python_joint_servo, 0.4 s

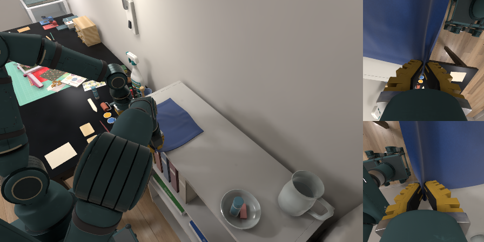R joints -28 35 13 107 -32 54 -27, 441 85 37, 5 0 -100, 100 -1 5, 2. L joints 6 9 -1 121 -27 47 -81, 445 282 37, 6 0 -100, -100 2 -6, 2. Torso joints 149. Camera 250 -358 689, 39 55 -74, 80 -60 -2
right.servo_j([-0.492, 0.614, 0.235, 1.872, -0.550, 0.941, -0.478])
right.gripper.move(0.002)
left.servo_j([0.110, 0.165, -0.020, 2.109, -0.470, 0.819, -1.411])
left.gripper.move(0.002)
torso.move(0.149)

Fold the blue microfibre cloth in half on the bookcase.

right.servo_j([-0.484, 0.610, 0.242, 1.809, -0.539, 0.998, -0.514])
right.gripper.move(0.003)
left.servo_j([0.099, 0.171, -0.006, 2.040, -0.448, 0.886, -1.423])
